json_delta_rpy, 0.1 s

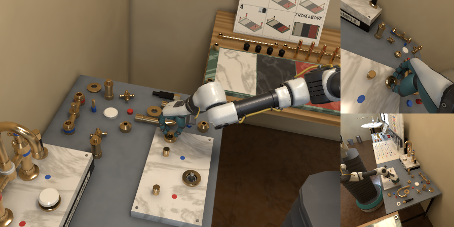R 356 -531 64, 1 0 -100, 86 -51 1, 20, tips 15 28 125, 23 64 125, 6 63 126, -10 40 66, -21 39 60. Base. Camera 504 299 938, -12 -72 -69, -99 9 8

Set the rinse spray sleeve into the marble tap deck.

{"arm": {"grip": 0.16, "thumb": {"thumb_x": 0.1, "thumb_y": -2.2, "thumb_z": 1.0}, "middle": {"middle_x": 0.0, "middle_y": 1.2, "middle_z": 1.0}}}
